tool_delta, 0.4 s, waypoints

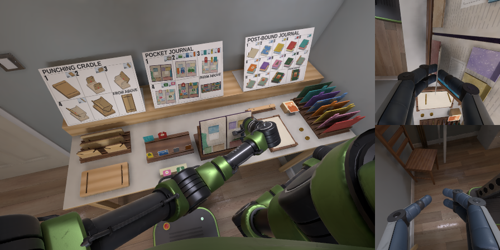R 586 706 65, 13 71 -69, -99 4 -15, 21, tips 0 -20 145, 12 18 147, -12 18 146. L 275 738 393, 4 99 16, -24 -15 96, 0, tips 0 8 145, 12 -7 146, -12 -7 146. Base. Camera 1704, 0 85 53, 100 0 0

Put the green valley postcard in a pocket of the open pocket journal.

R500500500t500500500i500500500m500500500 L501501505t500494497i500504498m500505498 B500500500
